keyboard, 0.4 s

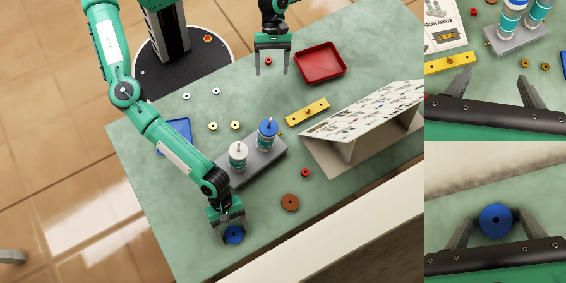R 16 1138 122, 26 74 -62, -92 0 -39, 78. L 148 970 615, 2 74 -68, -100 0 -2, 78. Base. Camera 1155, -4 93 36, 100 5 0

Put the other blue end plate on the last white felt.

L> d11 f33 w74 e3
